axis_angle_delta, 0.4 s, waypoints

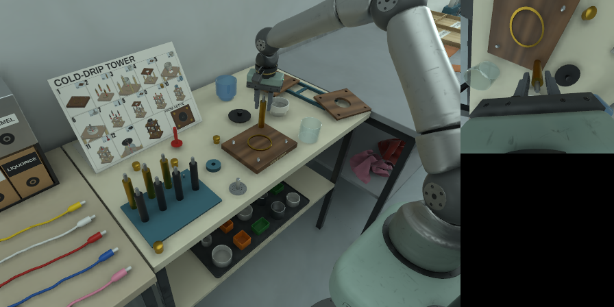R 636 -112 114, 0 -1 -100, 86 51 0, 31. Base. Camera 30 561 690, 57 -49 -66, -65 -76 1

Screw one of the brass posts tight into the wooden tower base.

position: 0.1 -0.1 -0.1; rotation: 0.00 0.00 1.00 25.5
